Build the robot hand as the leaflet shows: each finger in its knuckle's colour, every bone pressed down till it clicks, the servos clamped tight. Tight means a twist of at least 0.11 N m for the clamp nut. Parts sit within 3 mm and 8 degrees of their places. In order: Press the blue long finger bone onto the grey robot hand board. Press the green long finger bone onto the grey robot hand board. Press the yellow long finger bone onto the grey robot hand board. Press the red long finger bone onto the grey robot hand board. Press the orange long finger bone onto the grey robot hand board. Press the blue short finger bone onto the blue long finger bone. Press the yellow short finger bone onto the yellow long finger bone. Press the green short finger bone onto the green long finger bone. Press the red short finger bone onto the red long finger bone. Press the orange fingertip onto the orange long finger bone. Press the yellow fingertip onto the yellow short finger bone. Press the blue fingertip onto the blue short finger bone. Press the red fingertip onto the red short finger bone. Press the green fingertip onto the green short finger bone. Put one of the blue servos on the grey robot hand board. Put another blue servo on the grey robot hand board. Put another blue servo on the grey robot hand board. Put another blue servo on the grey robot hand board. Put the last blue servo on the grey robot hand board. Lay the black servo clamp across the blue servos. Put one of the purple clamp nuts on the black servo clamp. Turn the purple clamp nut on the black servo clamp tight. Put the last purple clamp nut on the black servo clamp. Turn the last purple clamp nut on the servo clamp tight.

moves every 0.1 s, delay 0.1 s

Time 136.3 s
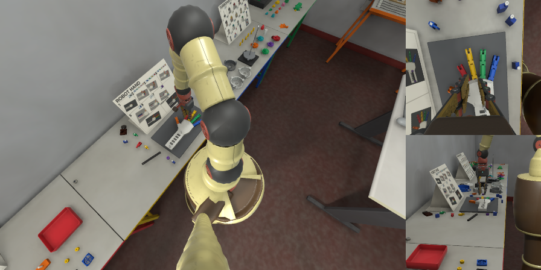C566 R474719383501600500577500436024e493556340

R458494477500497501500
R457497476500497501500
R457499476
R457499477499498501500
R458500477499498501500
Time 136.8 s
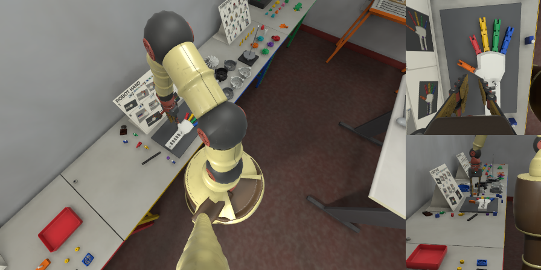C566 R453717372501600501580500440028e481555332

R458500477500498501500
R459500476500498501500
R459499477500498501500
R460499477499498501500
R460499477499498501500
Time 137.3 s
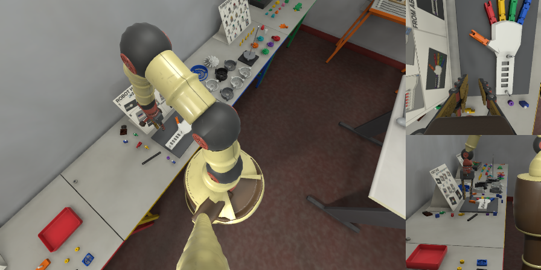C566 R432718361501600501582500443028e469557326

R460499476499498501500
R460500476500498501500
R459502476500498501500
R459505476499498501500
R459508478499498501500
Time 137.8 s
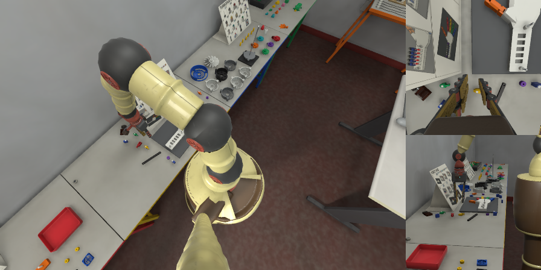C566 R411718349501600501584500445028e458561318

R463511480499498501500
R476513487
R491513495
R501508500
hold
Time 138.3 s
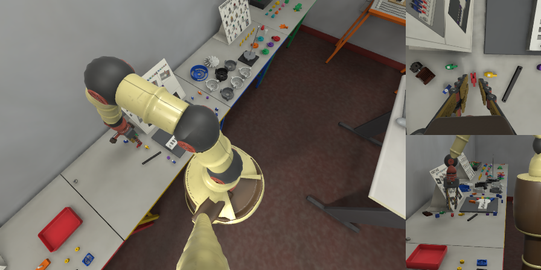C566 R396725341501600500585500448028e449568315

hold
R501499500
hold
hold
hold
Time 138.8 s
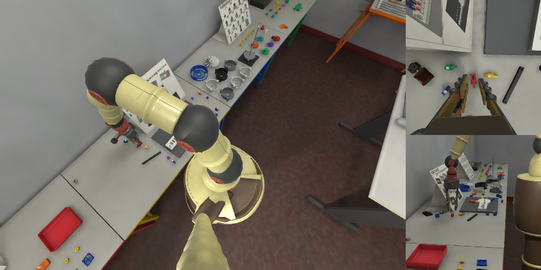C566 R396726341500600500585500448028e448569316

hold
hold
R503498501
hold
hold
hold
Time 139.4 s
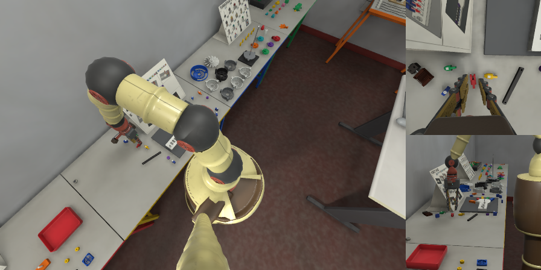C566 R397726341500600500585500448028e449569316

R501499501500499500500
R502501502500498500500
R503503503500497500500
R504504504500496500500
R504504504500496500500
R503504503
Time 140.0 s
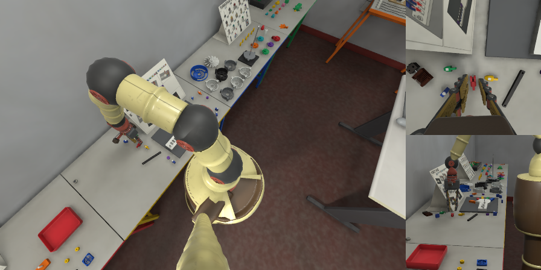C566 R397727342500600500587500451028e448570317

R502504501
R501504501
R501504501
R501504501
R501505500
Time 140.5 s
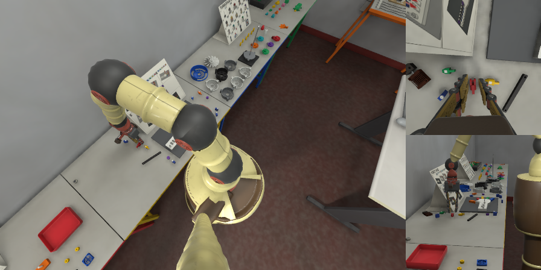C566 R398730343500600500588500453028e447572318

R501505500
R502504500
R502504500
R502504499
R502503499
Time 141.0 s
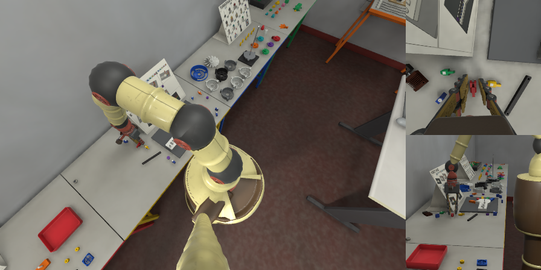C566 R398733344500600500588500453028e446574318

hold
hold
R501498500500500501472
hold
hold
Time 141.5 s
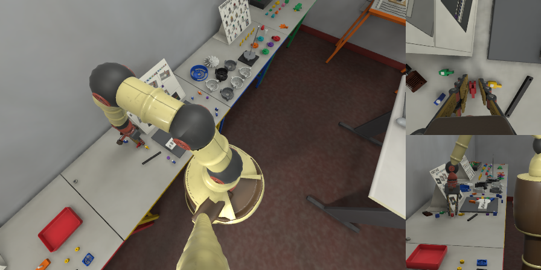C566 R398734343500600500588500453028e446575319

hold
hold
hold
hold
hold
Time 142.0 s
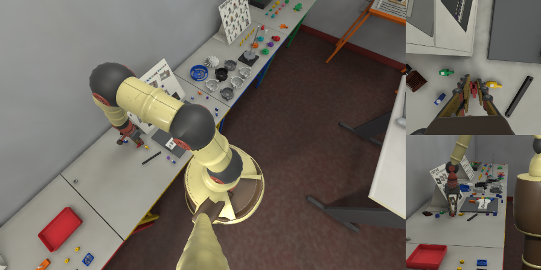C566 R398734343500600500588500453016e446575319

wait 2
R501488500
R503477500
R511468505500499500500
R523469511
R532475518500498499500
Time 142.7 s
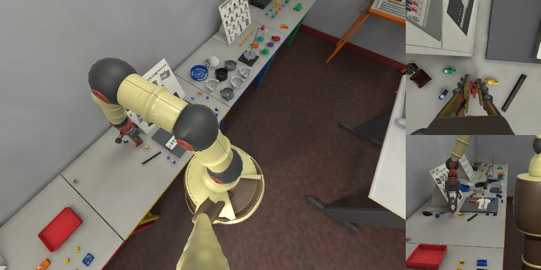C566 R400728344499600500588501453016e450569317

R538482522
R541489524500498499500
R541491526500498499500
R541494527500498499500
R540496529501498499500
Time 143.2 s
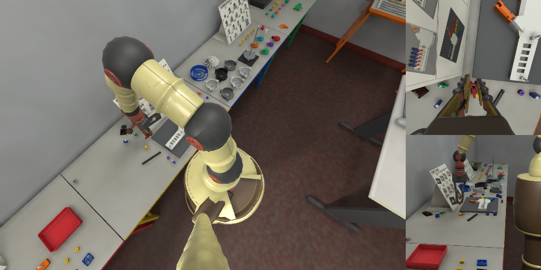C566 R417719354499600500590500456016e462560322

R538498531501497499500
R536499531
R536499531500497499500
R537499530
R537498531501497500500
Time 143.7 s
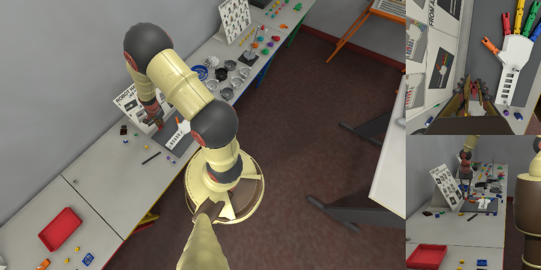C566 R435719369500600500592500460016e472559331

R536497531
R537498531501497500500
R537499531
R538501532500498499500
R538501533501498499500
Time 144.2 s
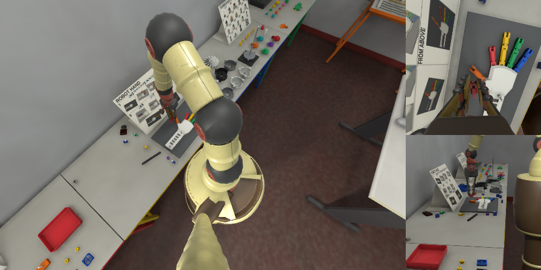C566 R454719384499600500593501464016e482559339

R537503533501498499500
R535505532
R534508532500499500500
R531511529
R521512520
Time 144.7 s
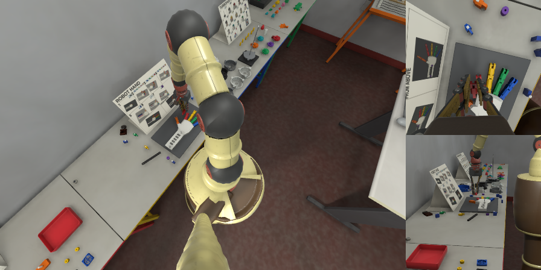C566 R471721401500600500594500466016e492563349

R510512508
R502508500
hold
hold
hold
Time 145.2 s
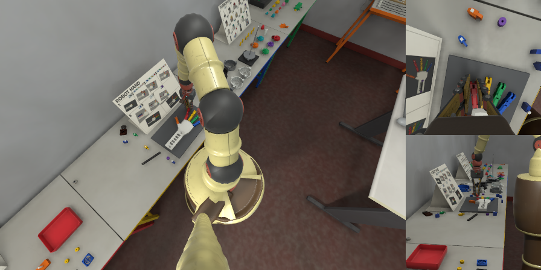C566 R477727406500600500594500466016e495568354

hold
hold
hold
R499498498
hold
R499498498
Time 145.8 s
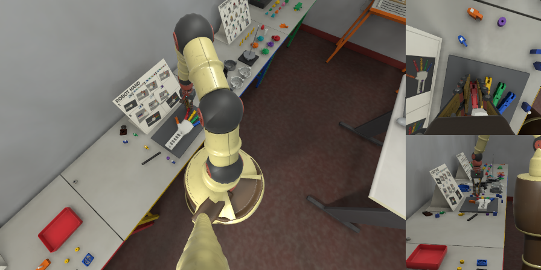C566 R477727406500600500594500466016e495568354

hold
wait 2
R500499499500499500500
R500500499
R500500499500499500500
R499500499501499500500
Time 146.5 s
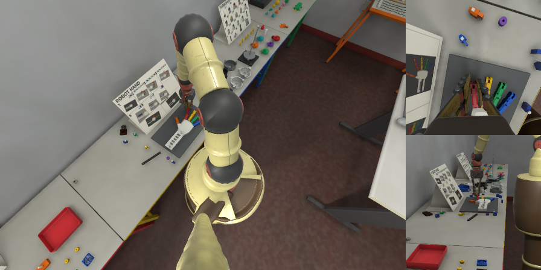C566 R477727406500600500594500467016e494568354

R499500498
R499501498500499500500
R499500499500499500500
hold
R500499499
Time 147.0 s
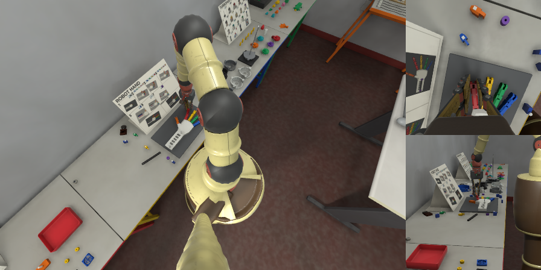C566 R476728406500600500595500469016e494569355

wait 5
R500498498
hold
R500499498
R500501499
hold
R500501500
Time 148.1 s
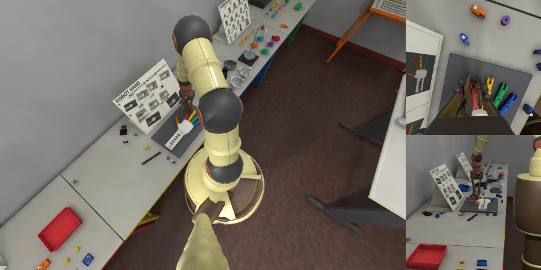C566 R476729406500600500595500469016e494569355

R500500499
R500501499
R500500499
R500501499
hold
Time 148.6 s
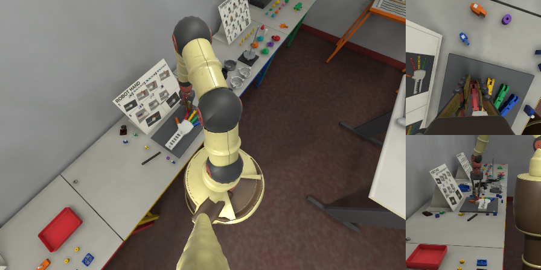C566 R476730406500600500595500469016e494570355

R500500499
R500500499
R500501499
R500501499
R500501498
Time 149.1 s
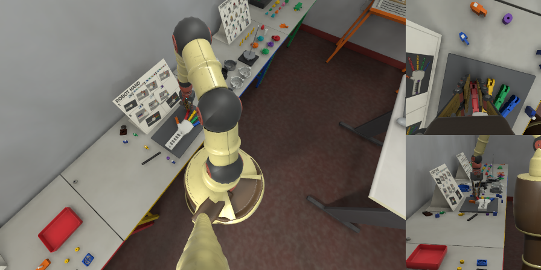C566 R476731406500600500595500469016e493571356

R500501498
R500501498
R500502498
R500503498
R500498499
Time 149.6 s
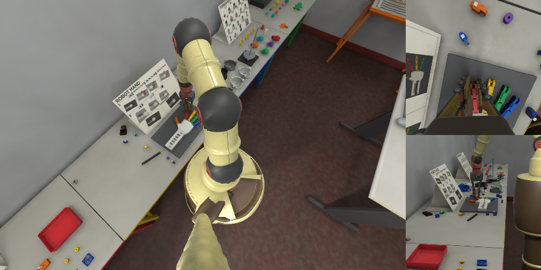C566 R476732406500600500595500469016e493572356

hold
hold
hold
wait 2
R499498498500500500514
R499498498500500500508
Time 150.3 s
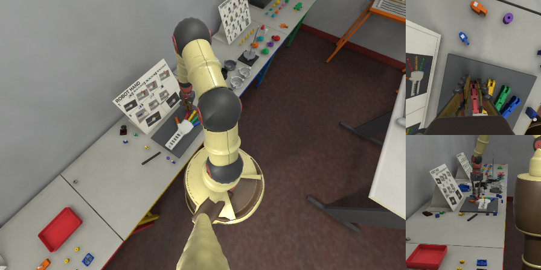C566 R476732406500600500595500469016e493571356

hold
hold
hold
hold
hold
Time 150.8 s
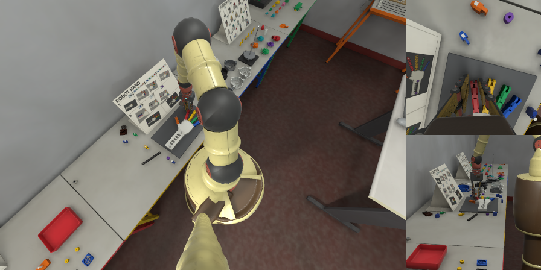C566 R476732406500600500595500469024e493571356

hold
R501488499
R501479501500498500500
R505474510500493500500
R510480519500487500500
R512487528500482500500
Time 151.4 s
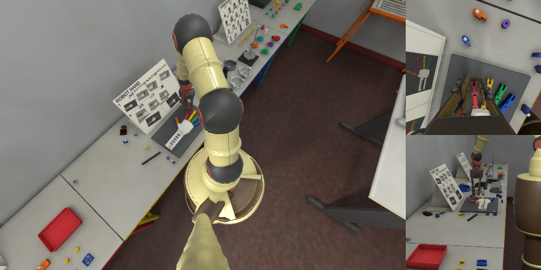C566 R477725407500600500596500473024e495567354

R511493530500481500504
R511497529500480500500
R511497528501480500500
R511497528501480500500
R511498529501481499500
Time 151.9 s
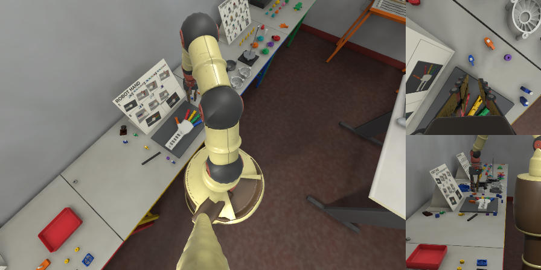C566 R482722422499600500600501505029e499570359

R511498530500481499500
R511498529500481500500
R512497530501481500500
R512497530501480500500
R512500530501480500500
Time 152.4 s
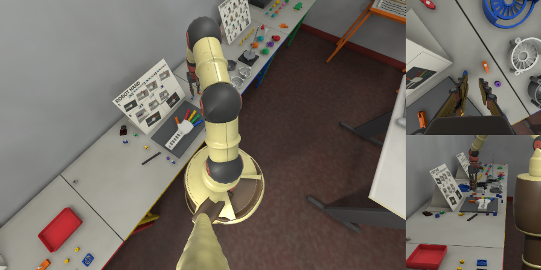C566 R488722437500600499592501538028e502576366

R511503528501482500500
R507508518501488500500
R504510507
R501508499501499500500
hold
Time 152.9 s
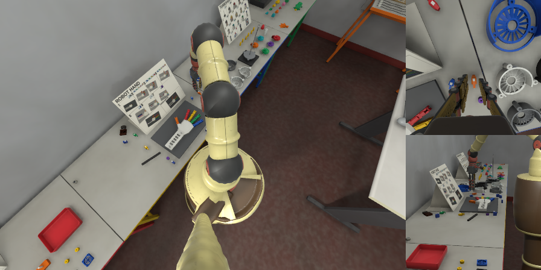C566 R492726448500600499580501560028e505584372

hold
R500499498500500500500
R500499499
hold
hold
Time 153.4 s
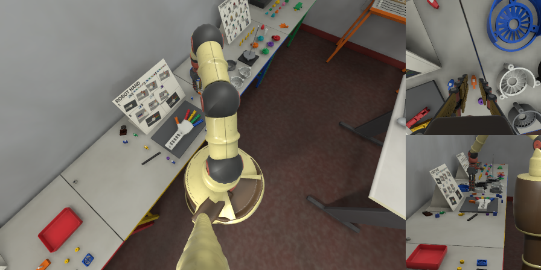C566 R492727448500600500580500560028e505585372

R500499499
R500501500
R500503500500499500500
R500504500
R500504500
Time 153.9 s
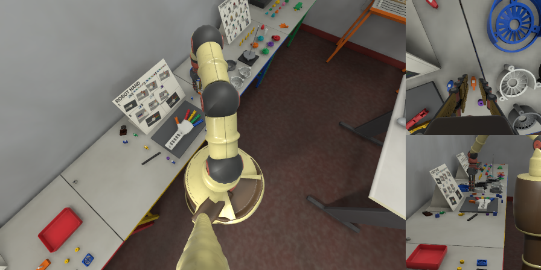C566 R492728449500600500579500561028e504586373

R500503500
R500503499
R500503498
R500504498
R500503499
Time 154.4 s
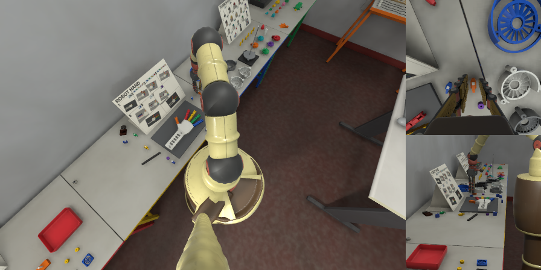C566 R492731449500600500579500561028e504588374

R500503499
R500503499
R500503499
hold
hold
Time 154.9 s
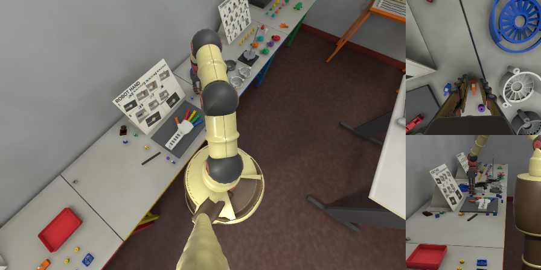C566 R492733449500600500579500561028e504590374

hold
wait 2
R500499498
R500500498
R500501498
R500501499
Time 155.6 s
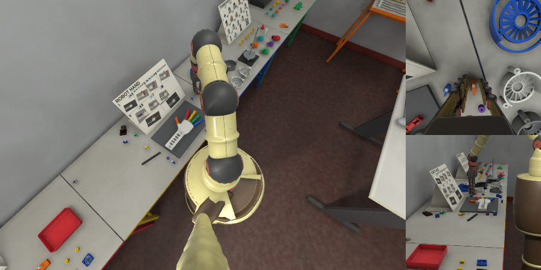C566 R492734449500600500579500561028e504590375

R500501499
R500500499
hold
hold
R500498499500500500472
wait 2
R500499498
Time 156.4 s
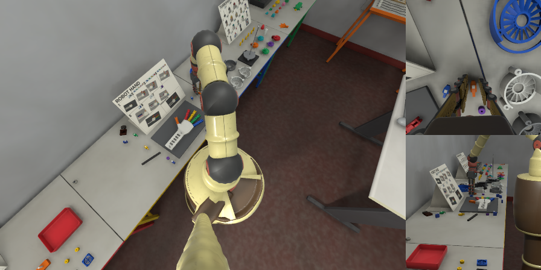C566 R491735449500600500579501561028e504591375

hold
hold
hold
hold
hold
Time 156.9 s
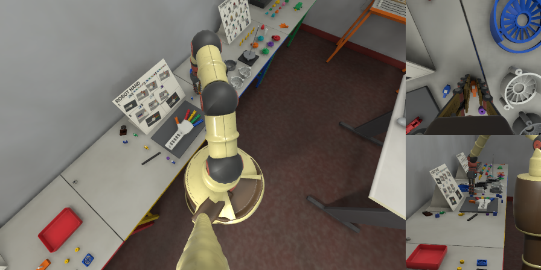C566 R491735449500600500579501561016e504591375

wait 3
R500487498
R499477496
R492470487501503500500
R484473474500506500500
R476479465500508499500
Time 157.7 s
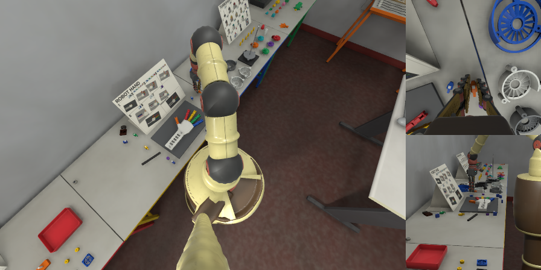C566 R490728447499600500580500560015e504585372

R472485461500508500500
R472491459500509500500
R473491460500509500500
R473494461499508500500
R471497462499508501500
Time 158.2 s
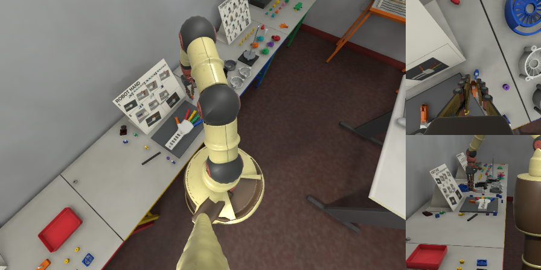C566 R478722429500600502588499547015e496573361

R470502461499507501500
R469503461500507501500
R470504461499506500500
R470503462499507500500
R470504463499506501500
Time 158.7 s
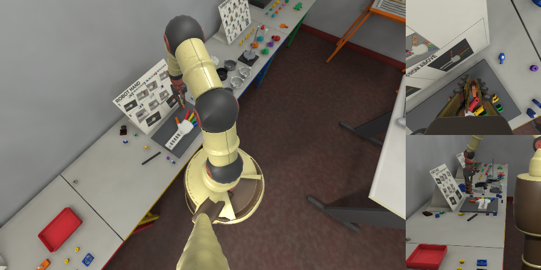C566 R463723410500600501593499536015e487568353

R472505463500506501500
R480508473500504501500
R489509485
R497507495499501501500
hold
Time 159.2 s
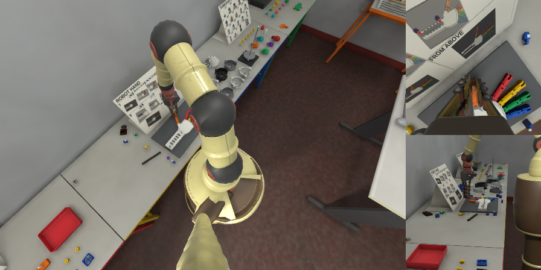C566 R451727397500600501596500528015e480568348

hold
hold
hold
hold
hold
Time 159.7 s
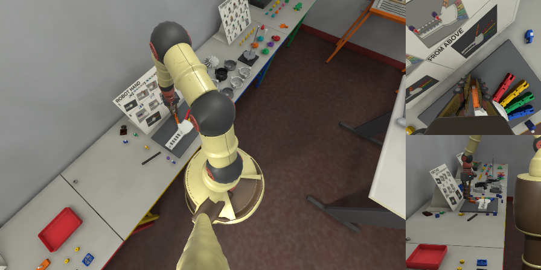C566 R451727396500600500596500527015e480569348

R500499500
R500500500
hold
R501500499
hold
R501499499
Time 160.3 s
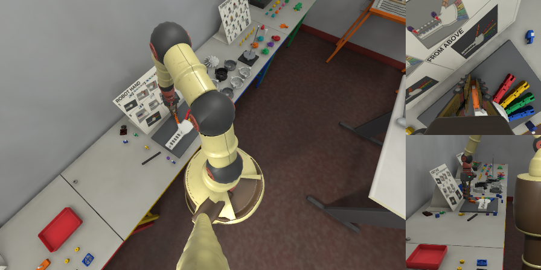C566 R451728396500600500596500527015e479570349

hold
hold
hold
R500499500
hold
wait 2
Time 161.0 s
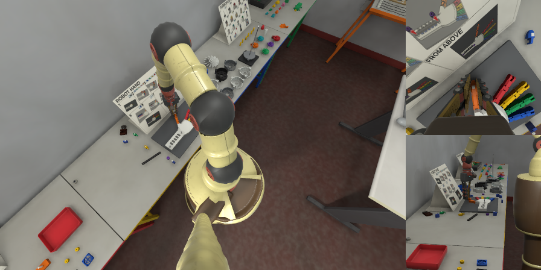C566 R451729397500600500596500527015e479570349

R501499499
R501500499
R500501499
R500501499
R500501499
R501501499
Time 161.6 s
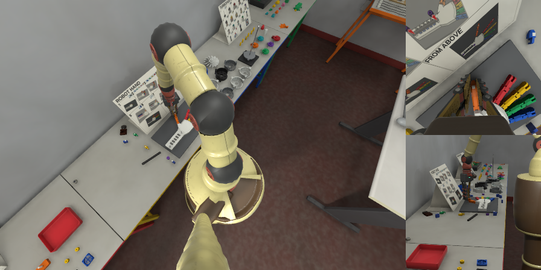C566 R451729397500600500596500527015e479570349

R501501499
R501501499
R501501499
R501501499
R501501499
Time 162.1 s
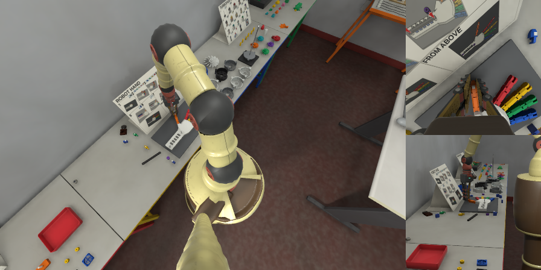C566 R451731397500600500596500527015e479571350

R500501499
R500501499
R500501500
R500501500
hold
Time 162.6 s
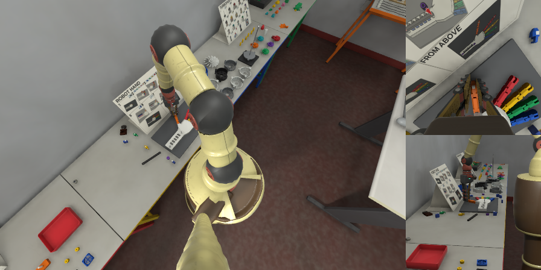C566 R451732397500600500596500527015e478572350

R500498499
R500498500
hold
hold
hold
hold
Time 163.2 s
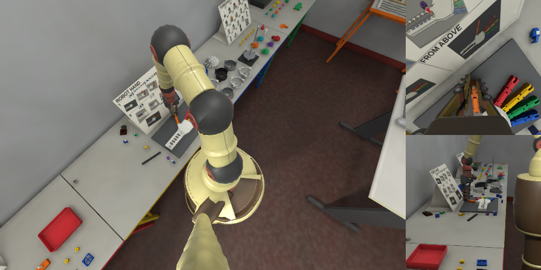C566 R451732397500600500596500528015e479572350

R501498500500500500514
R501498500500500500512
hold
hold
hold
R500499499
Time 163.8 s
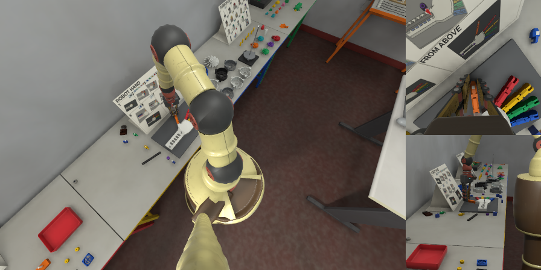C566 R451732397499600500596501528024e479572350

hold
hold
hold
R501488499
R499478496501499500500
R491473487501496500500
